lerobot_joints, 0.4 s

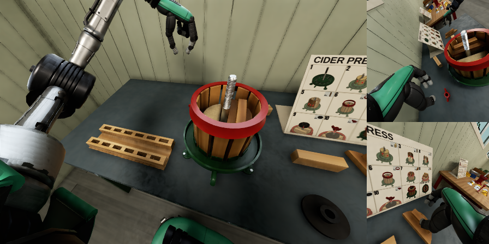R joints 37 91 -31 123 38 -66 100, 533 -421 137, 33 5 -94, 65 -74 18, 41, tips 15 19 124, 23 75 126, 6 75 126, -10 40 66, -22 39 60. L joints 99 42 -48 69 96 -96 -36, 608 230 321, 0 0 -100, -42 91 0, 26, tips 14 -22 124, 24 -62 125, 7 -62 125, -10 -42 56, -21 -41 51. Torso joints 167. Base. Camera 177 35 468, 60 32 -74, 38 -92 -9
{"right_j1.pos": 36.9, "right_j2.pos": 91.4, "right_j3.pos": -31.5, "right_j4.pos": 122.9, "right_j5.pos": 37.8, "right_j6.pos": -65.8, "right_j7.pos": 99.5, "right_grip.pos": 43, "right_thumb_x.pos": 14.6, "right_thumb_y.pos": 18.9, "right_thumb_z.pos": 124.4, "right_index_x.pos": 23.3, "right_index_y.pos": 75.0, "right_index_z.pos": 125.7, "right_middle_x.pos": 6.1, "right_middle_y.pos": 75.5, "right_middle_z.pos": 125.5, "right_ring_x.pos": -10.0, "right_ring_y.pos": 40.0, "right_ring_z.pos": 66.0, "right_little_x.pos": -21.7, "right_little_y.pos": 38.6, "right_little_z.pos": 59.5, "left_j1.pos": 98.7, "left_j2.pos": 41.5, "left_j3.pos": -48.2, "left_j4.pos": 68.8, "left_j5.pos": 95.5, "left_j6.pos": -96.0, "left_j7.pos": -36.4, "left_grip.pos": 27, "left_thumb_x.pos": 14.4, "left_thumb_y.pos": -21.7, "left_thumb_z.pos": 124.0, "left_index_x.pos": 24.1, "left_index_y.pos": -62.4, "left_index_z.pos": 125.0, "left_middle_x.pos": 6.8, "left_middle_y.pos": -62.2, "left_middle_z.pos": 125.0, "left_ring_x.pos": -9.9, "left_ring_y.pos": -42.3, "left_ring_z.pos": 56.0, "left_little_x.pos": -21.2, "left_little_y.pos": -41.1, "left_little_z.pos": 51.3, "t1.pos": 167.5, "forward.pos": 0.0, "left.pos": 0.0, "turn_left.pos": 0.0}

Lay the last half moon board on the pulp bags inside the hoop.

{"right_j1.pos": 36.5, "right_j2.pos": 83.2, "right_j3.pos": -31.9, "right_j4.pos": 120.1, "right_j5.pos": 31.5, "right_j6.pos": -79.5, "right_j7.pos": 110.2, "right_grip.pos": 43, "right_thumb_x.pos": 14.7, "right_thumb_y.pos": 18.6, "right_thumb_z.pos": 124.5, "right_index_x.pos": 23.3, "right_index_y.pos": 75.2, "right_index_z.pos": 125.8, "right_middle_x.pos": 6.0, "right_middle_y.pos": 75.6, "right_middle_z.pos": 125.6, "right_ring_x.pos": -10.0, "right_ring_y.pos": 40.1, "right_ring_z.pos": 66.1, "right_little_x.pos": -21.4, "right_little_y.pos": 38.6, "right_little_z.pos": 59.5, "left_j1.pos": 98.7, "left_j2.pos": 41.5, "left_j3.pos": -48.2, "left_j4.pos": 68.8, "left_j5.pos": 95.5, "left_j6.pos": -96.0, "left_j7.pos": -36.4, "left_grip.pos": 27, "left_thumb_x.pos": 14.6, "left_thumb_y.pos": -21.9, "left_thumb_z.pos": 124.0, "left_index_x.pos": 24.1, "left_index_y.pos": -63.1, "left_index_z.pos": 125.0, "left_middle_x.pos": 6.8, "left_middle_y.pos": -62.7, "left_middle_z.pos": 125.0, "left_ring_x.pos": -10.0, "left_ring_y.pos": -42.5, "left_ring_z.pos": 55.6, "left_little_x.pos": -21.3, "left_little_y.pos": -41.1, "left_little_z.pos": 51.5, "t1.pos": 167.5, "forward.pos": 0.1, "left.pos": 0.0, "turn_left.pos": 0.0}
